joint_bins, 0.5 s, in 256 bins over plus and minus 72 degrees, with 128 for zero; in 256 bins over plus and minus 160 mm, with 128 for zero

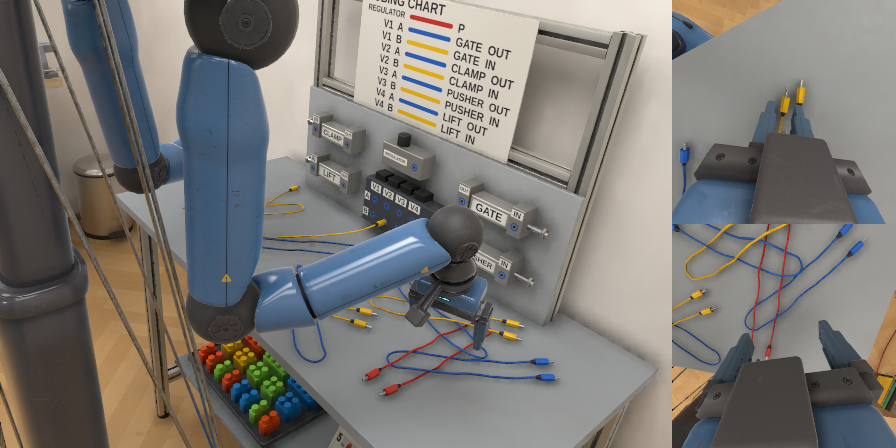R joints 27 -9 124 15 -100 -43, 401 -319 130, 32 12 -94, 35 -94 0, 94. L joints 28 5 92 -18 -105 113, 363 443 43, -27 20 -94, 58 81 1, 25. Torso joints 763. Base. Camera -240 -741 702, 59 65 -48, 77 -64 8

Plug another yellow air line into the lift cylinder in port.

128 128 128 128 128 128 255 128 129 118 128 135 130 68 128 128 128 128
